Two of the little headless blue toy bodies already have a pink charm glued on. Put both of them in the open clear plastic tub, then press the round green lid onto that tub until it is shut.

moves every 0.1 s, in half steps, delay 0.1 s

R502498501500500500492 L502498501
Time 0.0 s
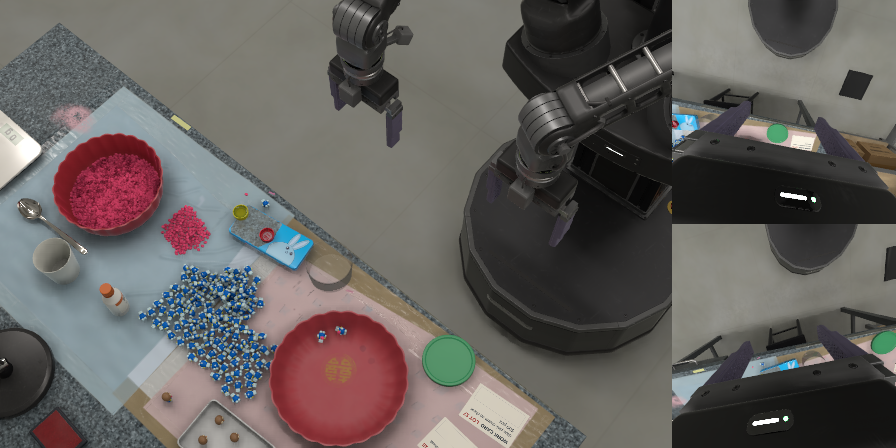C562 R491821466500600500574500433110e541724529 L553811412500600500574500433110e630721439

R497504485497496501500 L516500493
R489516459495488501480 L536502482
R482524432491480504500 L554500471
R476532414489476507476 L565498469
R474534406489472507500 L570498467
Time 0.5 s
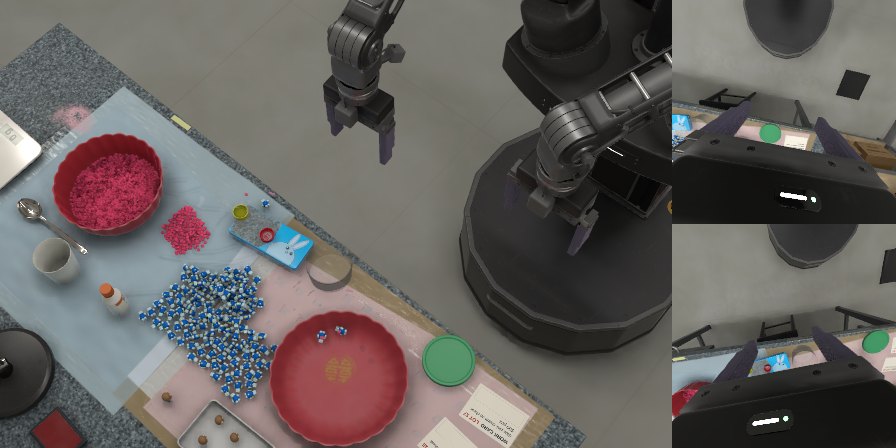C562 R486827450497600493584498446081e535728520 L565811406500600500574500433110e639720438

R473534403486472508482 L570498464
R473536400486472508500 L567498465
R471536399488472509484 L566496467
R471534399487472511500 L564496470
R473532400486472512485 L561498471
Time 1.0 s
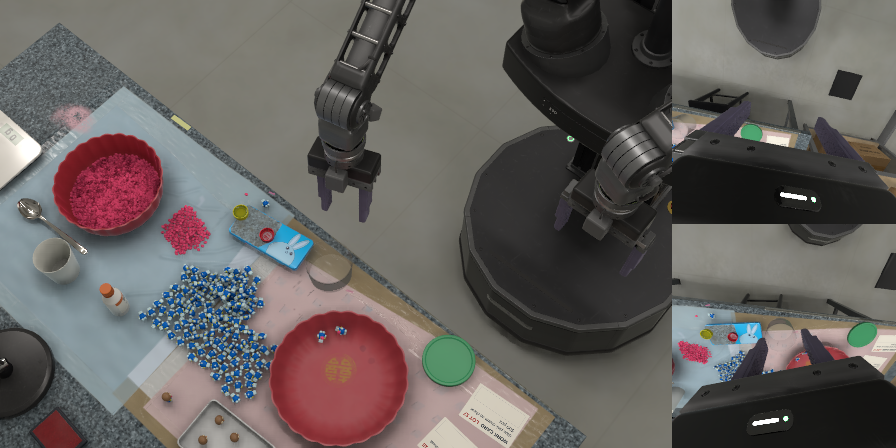C562 R478838422494598481596500471050e525739504 L584811396500600500574500433110e654720437

R473532403486474512500 L550500478
R472532402487474513486 L532500484
R471536404487474513500 L517500491
R470544408487474513491 L506500497
R473554424490478513500
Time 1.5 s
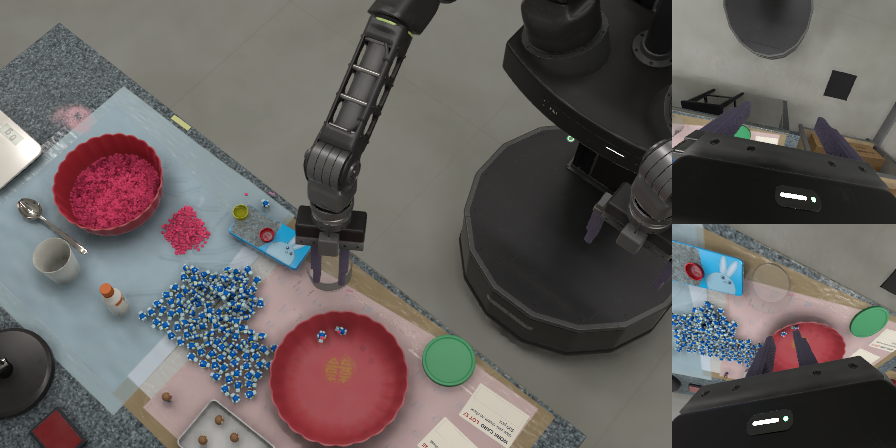C562 R471849395490595469600509495025e519757488 L590811393500600500574500433110e659720437

R480562439492484509500
R489556463494490506500
R496542486
R499522497
hold
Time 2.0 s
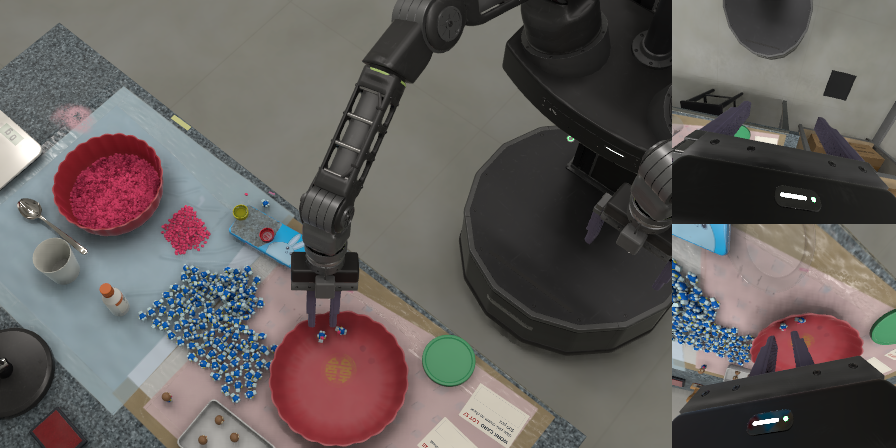C562 R469861388489593466599512501025e518770481 L590811393500600500574500433110e659720437

R502500501499500502500
hold
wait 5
R501496503 L502498504
R502496504 L502496504
hold
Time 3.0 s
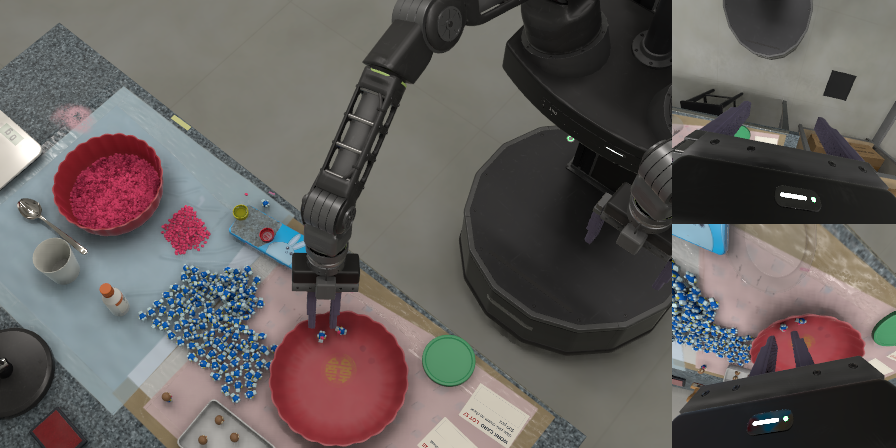C562 R469861389489593465599513501025e518770481 L590811393500600500574500433110e659720437

hold
R500500500498500499503
R499508497496498495500
R498518496492496490500
R499524495489498487495
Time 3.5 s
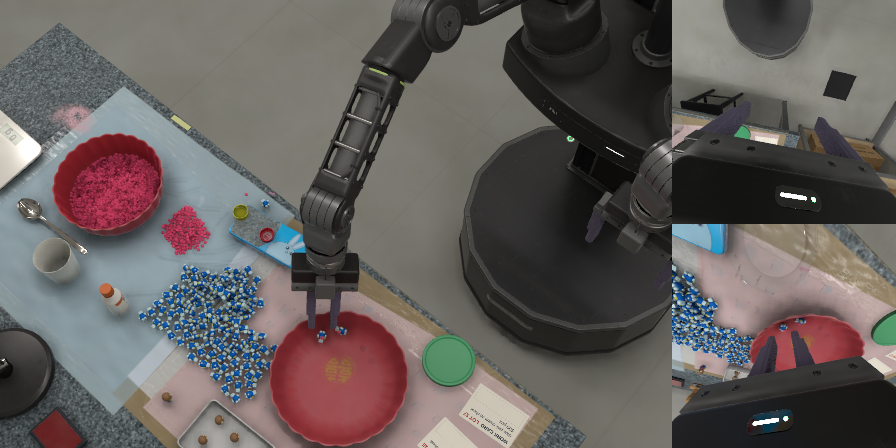C562 R469862388492593463599510502028e516773482 L590811393500600500574500433110e659720437

R497526494488498486500
R498526492490498489500
R500526493494498494505
R501522491
R501518491
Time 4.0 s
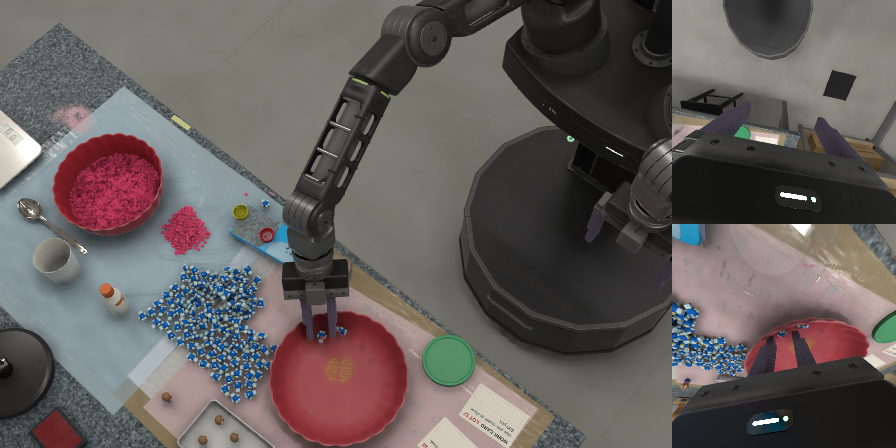C562 R468870386501590456600500504028e513784481 L590811393500600500574500433110e659720437

hold
R502502501
hold
R501500503500500500477
hold
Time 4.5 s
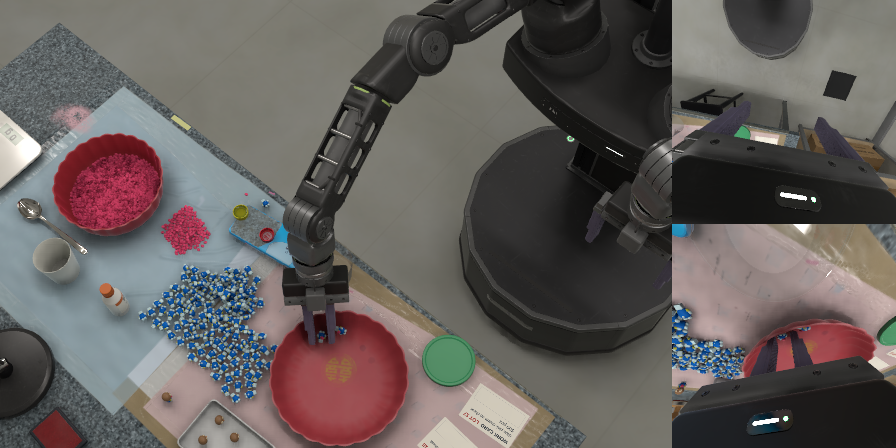C562 R468872385501590456600501504019e514785480 L590811393500600500574500433110e659720437

hold
hold
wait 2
R503472502
R503442506
R503420518505500499500
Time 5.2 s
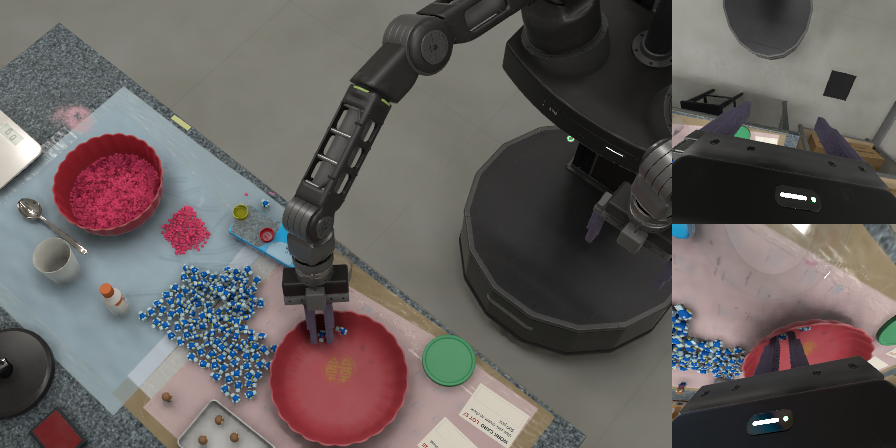C562 R468866385501590456600501503017e514780482 L590811393500600500574500433110e659720437

R506422534513502498500
R505446554522504499500
R508478574532504498500
R512496582536504498500
R512500582535504500500
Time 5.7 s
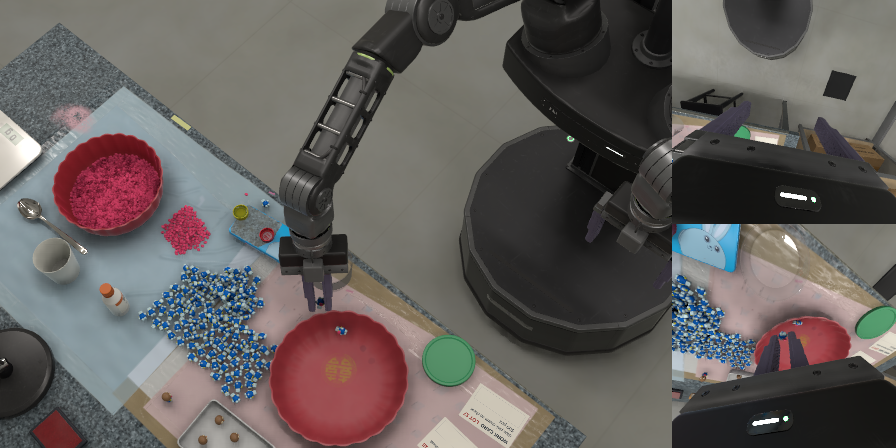C562 R469854398501596473600499501017e516768484 L590811393500600500574500433110e659720437

R513500577531504499500
R512500567528504500500
R508500549521504500500
R506500529514502499500
R503500515
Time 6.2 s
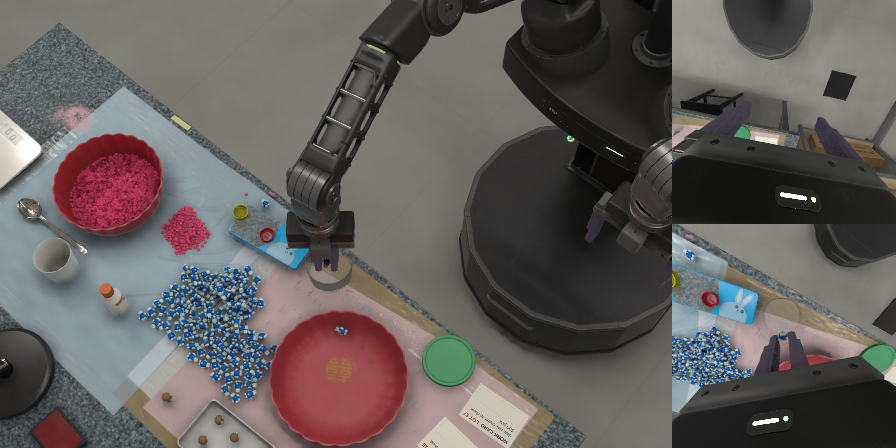C562 R471855416500600498600500497017e518764484 L590811393500600500574500433110e659720437

hold
hold
hold
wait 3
R503526499
R502554497
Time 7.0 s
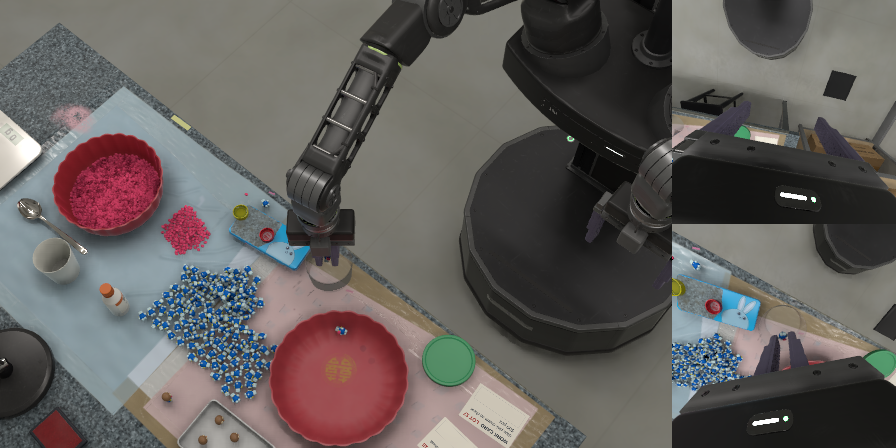C562 R471855416500600499600500497017e518765483 L590811393500600500574500433110e659720437

R501564498
R500558500
R502544501
R500528500499500502515
R499514502500500500505
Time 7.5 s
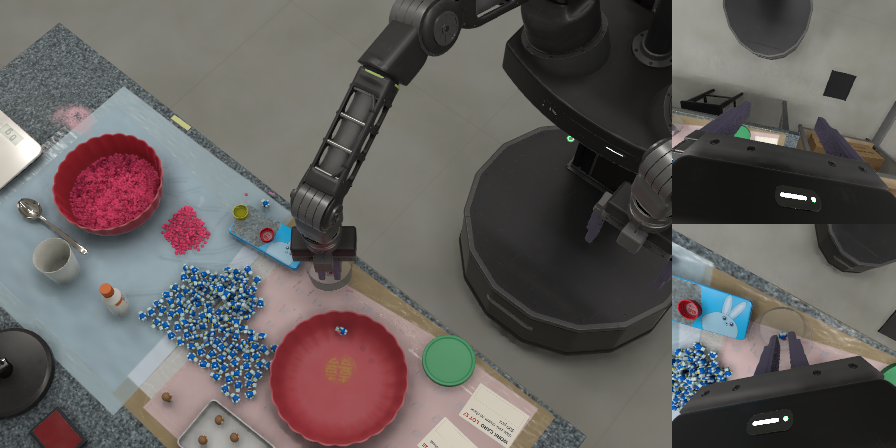C562 R472871416500600499600500497017e516773481 L590811393500600500574500433110e659720437

R502502501500500500500
hold
hold
hold
hold
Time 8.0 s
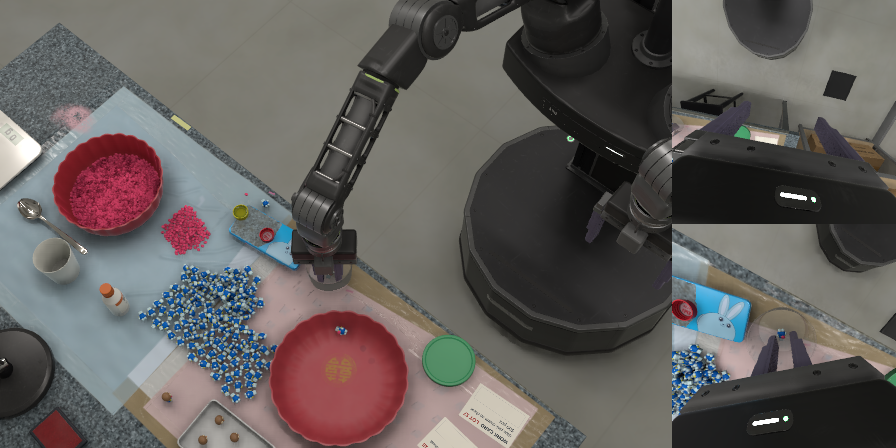C562 R471872415500600499600500497022e516773481 L590811393500600500574500433110e659720437

hold
hold
hold
R499468502
R498436499500500500504
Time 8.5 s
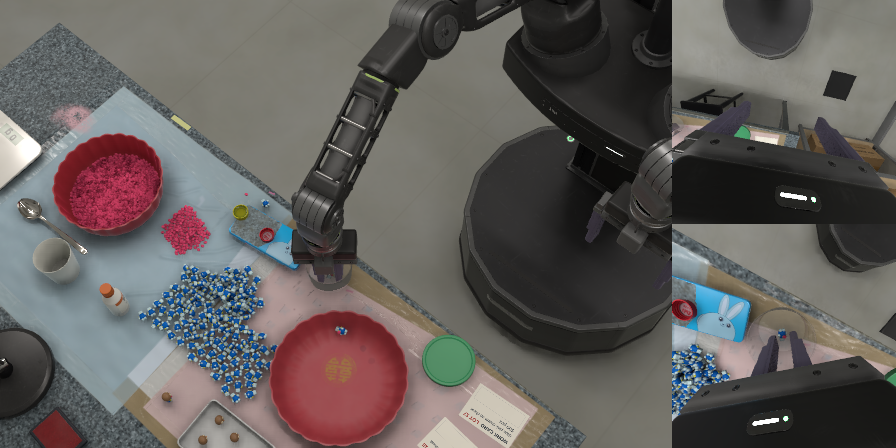C562 R471870415500600499600500497022e517772481 L590811393500600500574500433110e659720437

R502414489497500501500
R505412475493500500506
R514444441481500501500
R521486408469500501503
R523516405468500502500
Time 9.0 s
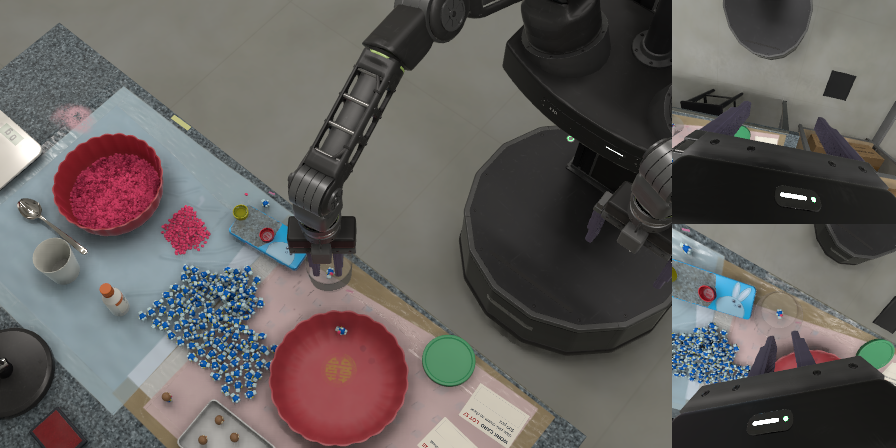C562 R474853402500599485600500497031e519766481 L590811393500600500574500433110e659720437

R520528419473502503500
R513532450481502501500
R505530480
R502518497
R500504500
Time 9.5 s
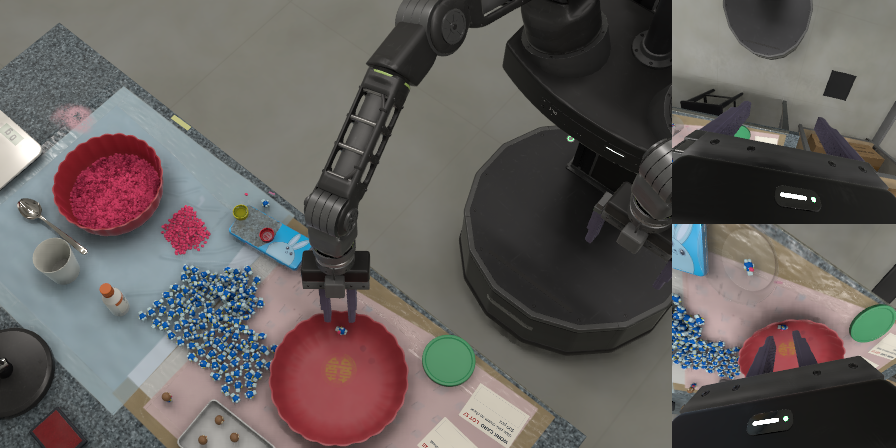C562 R477861390499596472600500496031e519771479 L590811393500600500574500433110e659720437

hold
hold
hold
R502498501
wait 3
R500518496
R500536488498498499500
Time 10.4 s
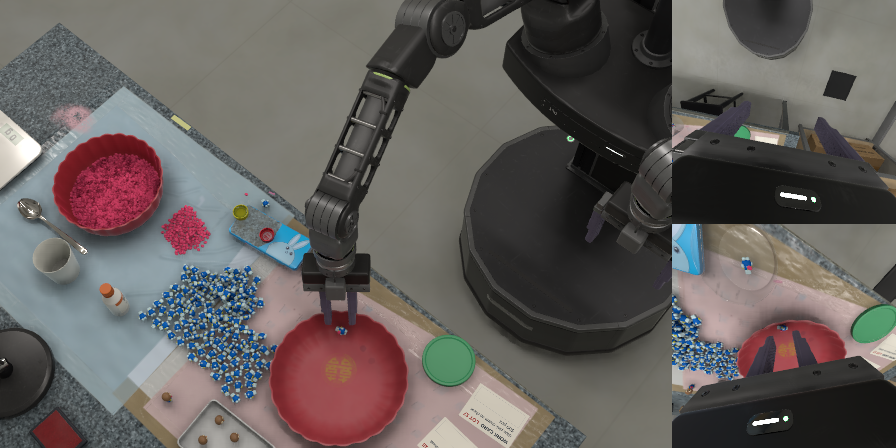C562 R477862389499596472600500496031e519772478 L590811393500600500574500433110e659720437

R500540488
R498532492499500502500
R501526494
R503520495
R501510498
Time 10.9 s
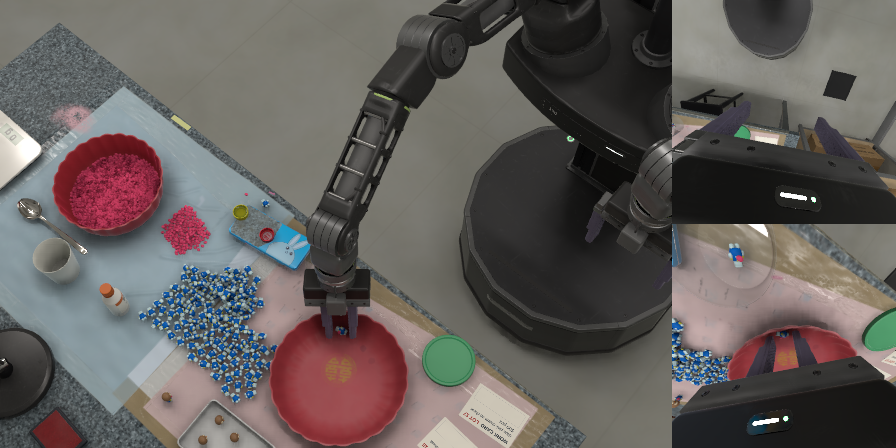C562 R477872387499596472600500497031e519780475 L590811393500600500574500433110e659720437

hold
hold
R501498503500500500469
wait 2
R502498501
hold
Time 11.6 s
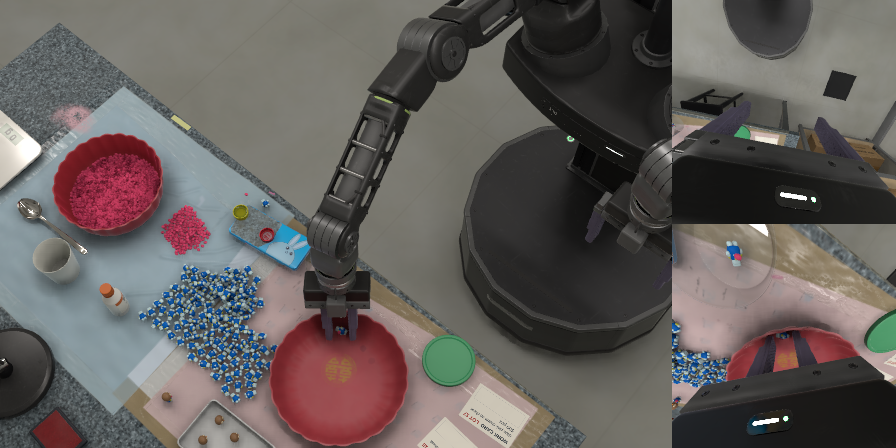C562 R476872387499596472600500497023e519781475 L590811393500600500574500433110e659720437

hold
hold
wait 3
R499470502
R500438504
R496422526505500499500
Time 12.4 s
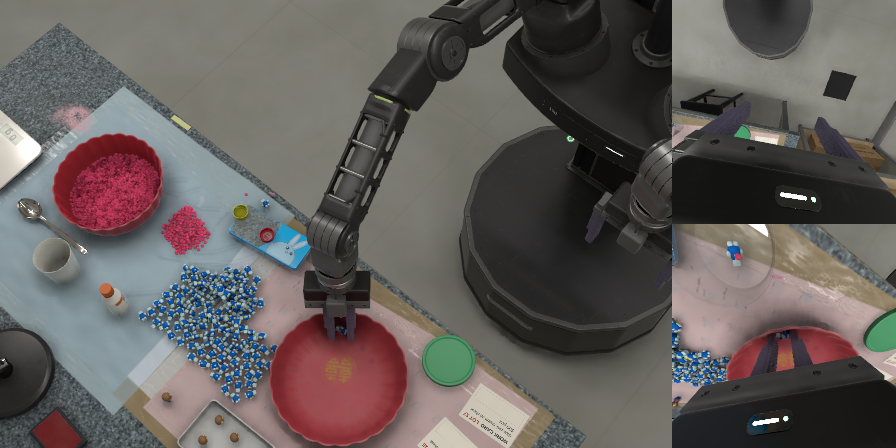C562 R476868387499596471600500497023e520777476 L590811393500600500574500433110e659720437

R495424553513500498500
R491450583520500498500e490456533
R487482606526500499500
R486498607526500499500
R487502597524500498500
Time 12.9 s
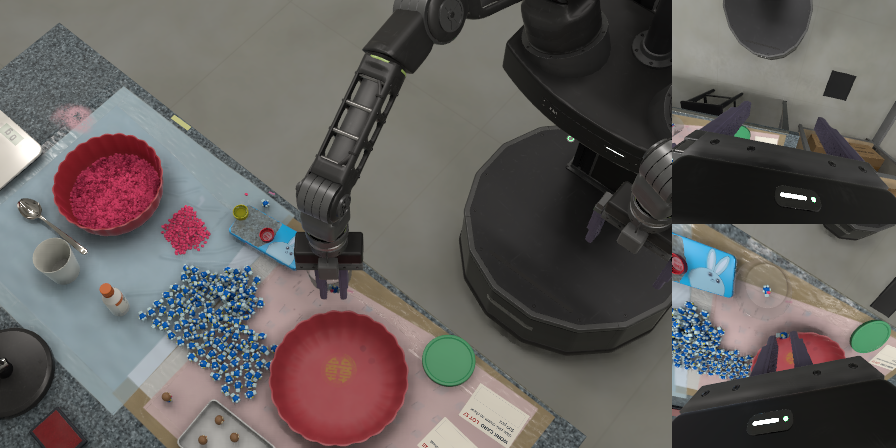C562 R473855406499599486600501497023e517764485 L590811393500600500574500433110e659720437

R490502573520500498500
R492500549514500499500
R496500526
hold
hold
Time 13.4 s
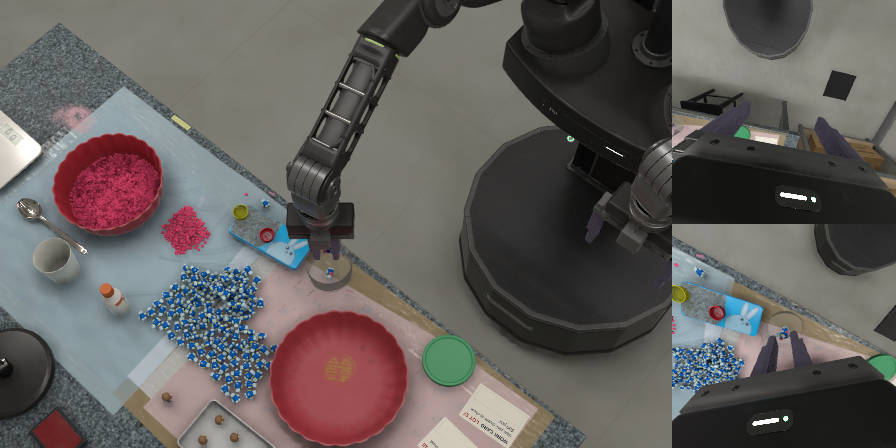C562 R471855420500600499600500497023e517762487 L590811393500600500574500433110e659720437

hold
hold
hold
R501498503
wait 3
R502508504500510500500
R504518505500520500500
R507524504500524500500
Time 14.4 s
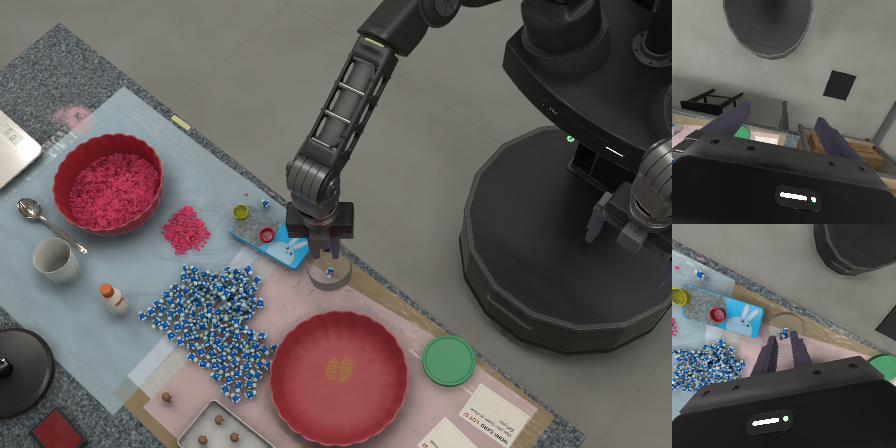C562 R471857420500600499600500491023e517762487 L590811393500600500574500433110e659720437

R507528504500526500500
R504544505500518500500
R502558504
R501550503
R501530503497500501514
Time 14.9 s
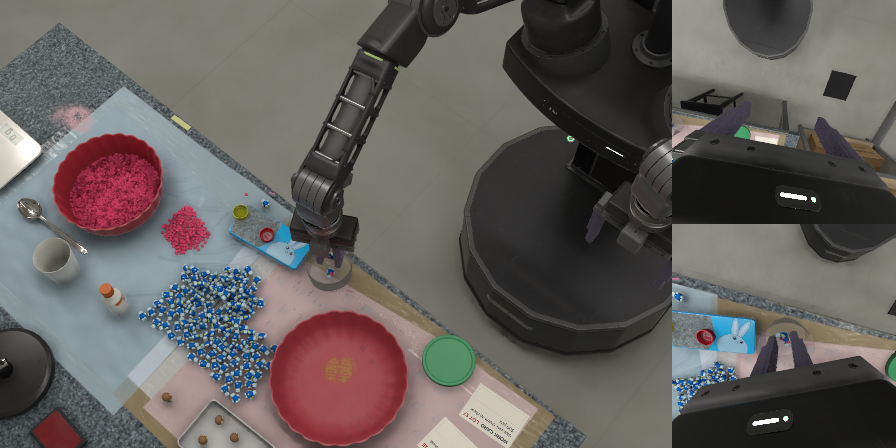C562 R472870421500600500597500476023e516767485 L590811393500600500574500433110e659720437

R501512503499500502505
R502502501500500500500
hold
hold
hold
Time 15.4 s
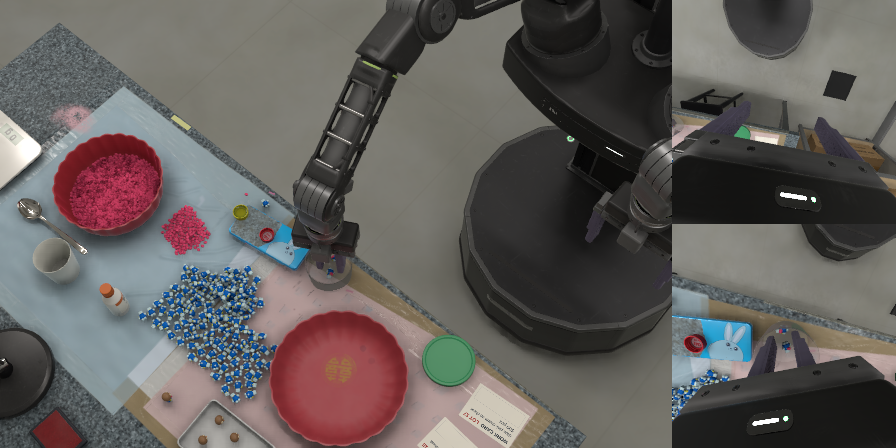C562 R472872421500600499597500476028e515768485 L590811393500600500574500433110e659720437

hold
hold
R500468500
R501436498500500500505
R509414493
R519410488499502502516
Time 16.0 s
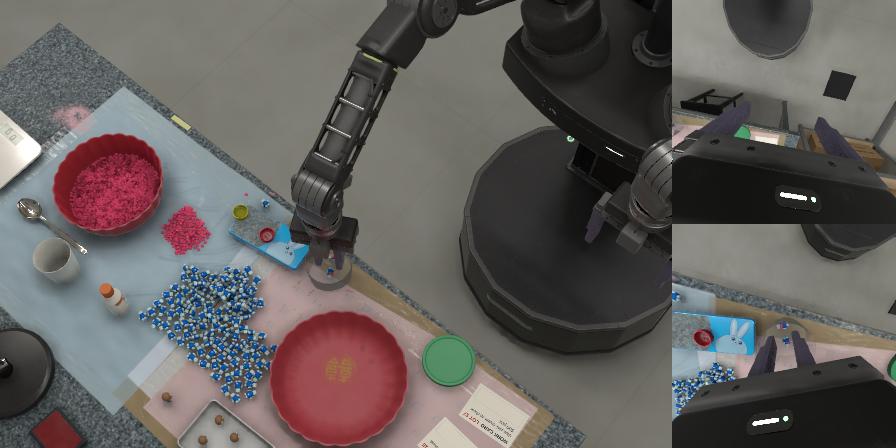C562 R472863421500600499597500476028e517762486 L590811393500600500574500433110e659720437

R542438464499506502500
R566476443497510501528
R577498432497510501500
R582504432497510501523
R583506430497510501500
